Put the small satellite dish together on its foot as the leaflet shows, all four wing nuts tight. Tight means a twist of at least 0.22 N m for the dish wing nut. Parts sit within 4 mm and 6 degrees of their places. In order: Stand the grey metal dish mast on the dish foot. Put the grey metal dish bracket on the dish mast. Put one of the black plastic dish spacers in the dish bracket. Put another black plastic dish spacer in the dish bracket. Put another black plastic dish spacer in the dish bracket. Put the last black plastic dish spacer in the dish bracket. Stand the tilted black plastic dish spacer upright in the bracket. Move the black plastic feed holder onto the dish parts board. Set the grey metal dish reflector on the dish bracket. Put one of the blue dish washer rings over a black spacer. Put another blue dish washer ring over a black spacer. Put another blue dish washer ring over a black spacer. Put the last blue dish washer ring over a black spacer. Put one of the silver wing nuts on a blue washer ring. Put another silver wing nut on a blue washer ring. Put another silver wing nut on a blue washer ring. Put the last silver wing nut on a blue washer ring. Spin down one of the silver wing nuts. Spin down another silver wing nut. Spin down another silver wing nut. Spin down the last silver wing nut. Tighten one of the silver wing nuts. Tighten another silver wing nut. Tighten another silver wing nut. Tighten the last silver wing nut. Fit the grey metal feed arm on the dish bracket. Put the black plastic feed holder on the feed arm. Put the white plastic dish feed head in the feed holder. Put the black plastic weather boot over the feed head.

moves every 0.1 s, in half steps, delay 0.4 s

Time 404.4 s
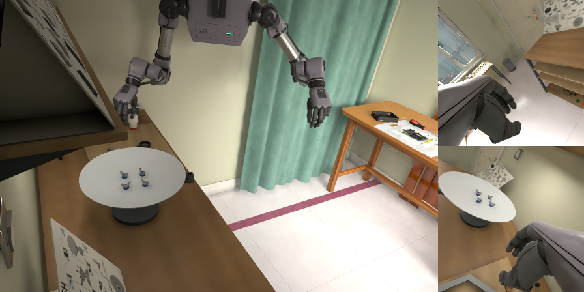C530 R418658566498600495465494407037t515521624i523573626m505573625r489540566l473538560e437641666 L606637547500600500485500599023t515472624i522434625m505435625r489460566l473462560e619619646

R503578499
R499582497
R497586497
R498584495
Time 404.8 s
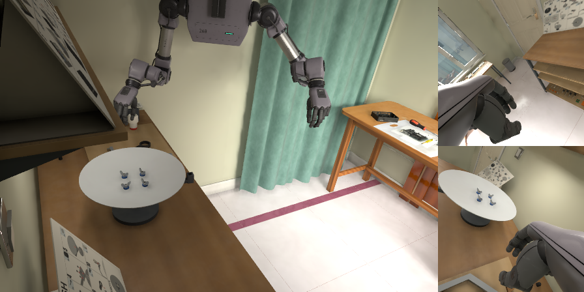C530 R418664566498600495465495407037t515521624i523573626m505573625r489540566l473538560e438641668 L606637547500600500485500599023t515472624i522434625m505435625r489460566l473462560e619619646

R502586494
R504580495
R503566497
R503548499
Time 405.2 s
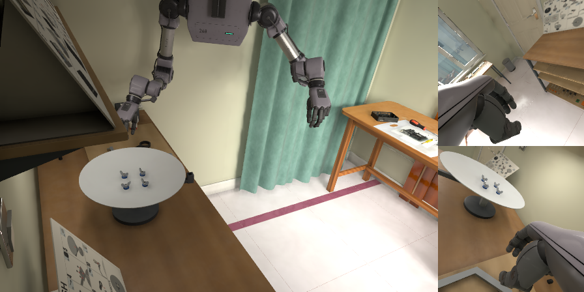C530 R418680565498600495465495407037t515521624i523573626m505573625r489540566l473538560e440641670 L606637547500600500485500599023t515472624i522434625m505435625r489460566l473462560e619619646

R502524501
R500508500
hold
hold
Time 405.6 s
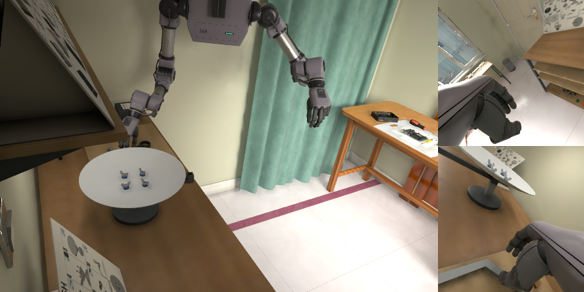C530 R418696564498600495465495407037t515521624i523573626m505573625r489540566l473538560e443642669 L606637547500600500485500599023t515472624i522434625m505435625r489460566l473462560e619619646

hold
hold
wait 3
R502516501
R503532503
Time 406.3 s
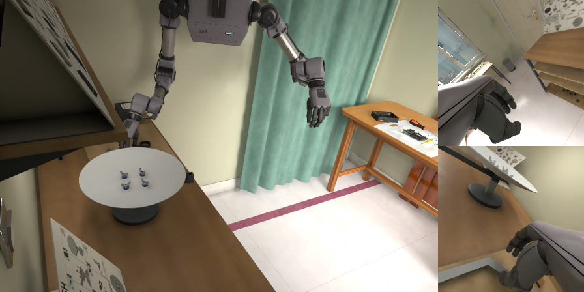C530 R418698564498600495465494407037t515521624i523573626m505573625r489540566l473538560e443642669 L606637547500600500485500599023t515472624i522434625m505435625r489460566l473462560e619619646

R501536503
R499534502
R499530502
R500526500
R500516500
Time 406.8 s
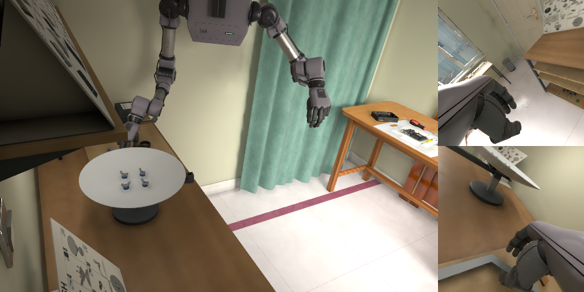C530 R419702565498600495465495407037t515521624i523573626m505573625r489540566l473538560e444642668 L606637547500600500485500599023t515472624i522434625m505435625r489460566l473462560e619619646

R500506500
hold
Rt500502500
R501506503499500502500i500497500m500499500
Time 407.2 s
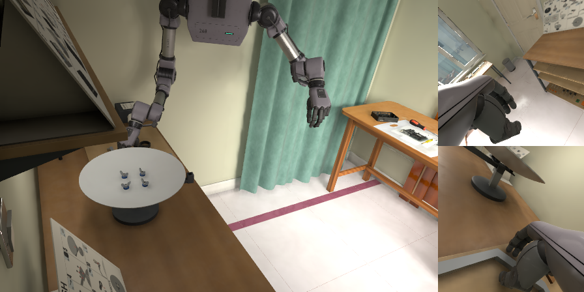C530 R418708564498600495465494407038t515520624i523573626m505573625r489540566l473538560e444642667 L605637547500600500485500599023t515472624i522434625m505435625r489460566l473462560e619619646

Rt500505500i499494500m500496500
hold
Ri499494500m500496500
Rt500505500i499494500m500496500
Rt500506500i499494500m500496501
Ri499494500m500496501
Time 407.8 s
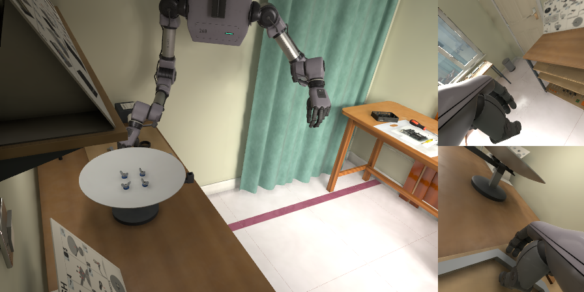C530 R419708564498600495465494407036t515520624i523570626m505571625r489540566l473538560e444642667 L605637547500600500485500599023t515472624i522434625m505435625r489460566l473462560e619619646

Rt500507500i499494500m500495500
Rt500508499i500499499m500494499
Rt500509499m500494499
Rt501509499m500495500
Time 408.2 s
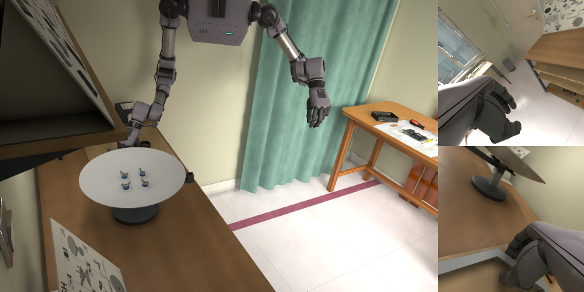C530 R419708565498600495465495407028t515521625i522563626m505566625r489540566l473538560e444642667 L605637547500600500485500599023t515472624i522434625m505435625r489460566l473462560e619619646

Rm500496500
Rt501508499i500501500m500501500
hold
Rt500507500m500502500
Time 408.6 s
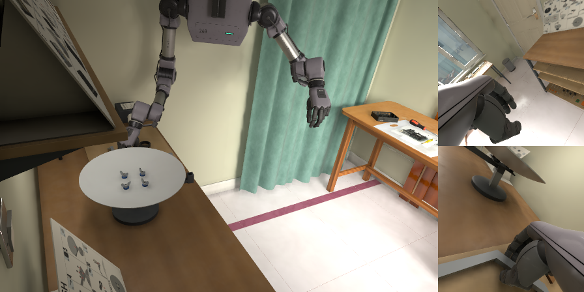C530 R419708565498600495465495407020t514524625i522560625m505559625r489540566l473538560e444642667 L606637547500600500485500599023t515472624i522434625m505435625r489460566l473462560e619619646

Rt500506500i500501500
Rt500507500
Rt501507498i500499500m500498499r500500499l500500499
Rt502519494i499493498m500492497r500500497l500500498
Rt504532486i499486495m500486493l500500497
Rt505538481i499482493m500481490r500500497
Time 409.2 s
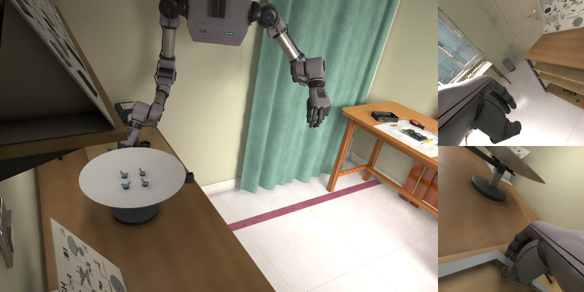C530 R419708565498600495465494407016t514529625i522561625m505559625r489540566l473538560e444642667 L606637547500600500485500599023t515472624i522434625m505435625r489460566l473462560e619619646

Rr500500497l500500498
Rm500481490r500500497l500500498
Ri499483493r500500497l500500498
Rr500500497l500500498
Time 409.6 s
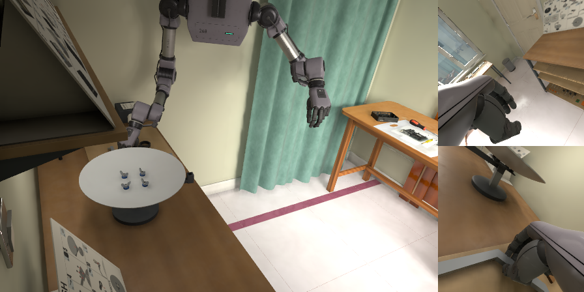C530 R419708565498600495465494407009t515535624i521559624m505558625r489540564l473538558e444642667 L605637547500600500485500599023t515472624i522434625m505435625r489460566l473462560e619619646

R500500500l500500498 L497502497500502500500
R500478500r500501497l500501498 L474510484500510500500
R505452498496496500500 L450518468499520502500
R516428487486484503500m500481489l500501498 L423526454499530502500
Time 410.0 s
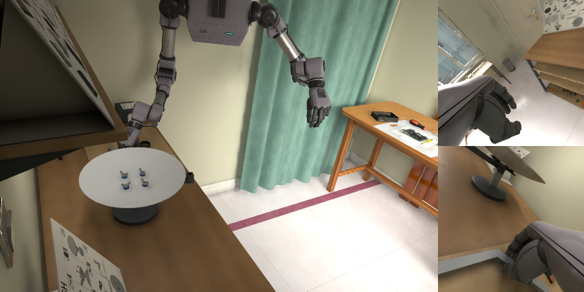C530 R419708565498600494465494407008t514535624i521558624m505558625r489540560l473538555e444642667 L606637547500600500485500599023t515472624i522434625m505435625r489460566l473462560e619619646

R533422476476472502500r500501499 L412532445500538500500
R543424465469466503500 L405536441500540500500
R548430458466464504500r500502499l500501499 L405534441498538499500
R554436454466464504500 L406532443498538499500
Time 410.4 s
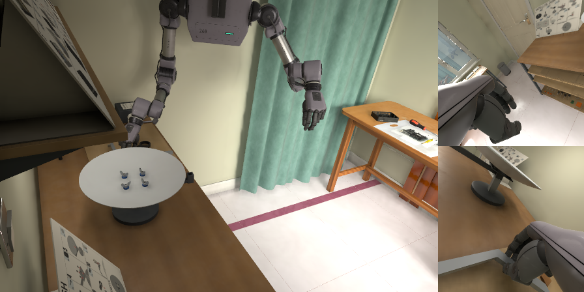C530 R419701564497600492467491406008t514535624i521558625m505558625r488541557l473539553e444642669 L598640543499600500495500600023t515472624i522434625m505435625r489460566l473462560e610626641

R554436454466464506500 L406532443500538500500
R557434451464464506500 L405534441500538500500
R559432450461466507500 L404534438498538499500
R559432450463468507500 L407532441498536499500
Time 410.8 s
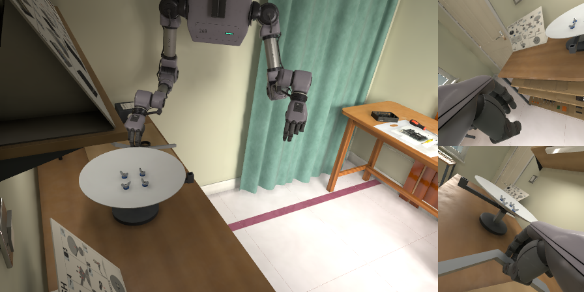C530 R429685556498595469492469405008t514535624i521558624m505558625r488543556l472539551e446641672 L578647530499600500524500597023t515472624i522434625m505435625r489460566l473462560e583635627

R562428449460466509500 L405532441500536500500
R561428446460468509500 L408532444500534500500
R561430446460470511500 L416530449498532499500
R561432446460470511500 L435526463498526499500
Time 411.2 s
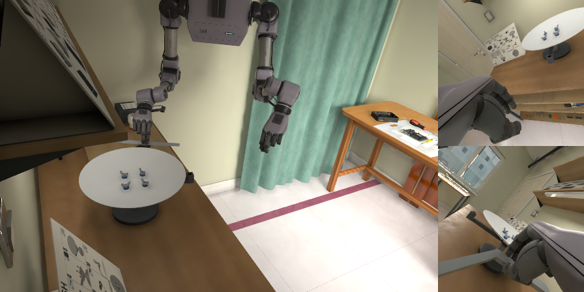C530 R443669543504582443520443420008t514535624i521558624m505558624r488543556l472540551e450642668 L554656516500600500554500584023t515472624i522434625m505435625r489460566l473462560e560631611

R557432445460470511500 L457516473498516499500
R559430445457472512500 L478508485499508502500
R558432447459474512500
R560436448457474512500 L504502501498500499500
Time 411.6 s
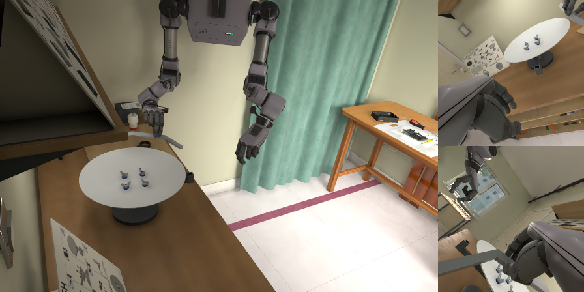C530 R455656532510566425539428442008t514535624i521558624m505558624r488543556l472540551e450642662 L537661506500600501571499571023t515472624i522434625m505435625r489460566l473462560e551624602

R558438447456476509500
R556442446454480508500
R554450448454482508500
R545462453454484508500
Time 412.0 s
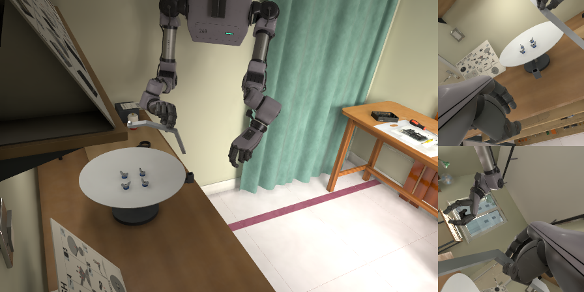C530 R470639519523539411556420479008t514535624i521558624m505558624r488543556l472540551e446641646 L533663504500600500575500566023t515472624i522434625m505435625r489460566l473462560e549620598

R534478461457486507500
R520506475471492504500
R511526489484496503500 L500500500
R505524498
